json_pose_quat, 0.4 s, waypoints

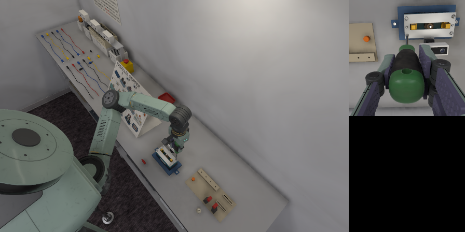R 589 -146 234, 0 0 -100, 14 99 0, 30. Base. Camera 232 -424 1094, 45 39 -81, 68 -73 3
{"arm": {"position": [0.589, -0.146, 0.234], "rotation": [0.000, -0.072, -0.997, -0.001], "gripper": 0.030}, "base": [0.000, 0.000, 0.000]}

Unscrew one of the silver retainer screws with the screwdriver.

{"arm": {"position": [0.589, -0.145, 0.231], "rotation": [0.000, 0.090, -0.996, 0.000], "gripper": 0.000}}
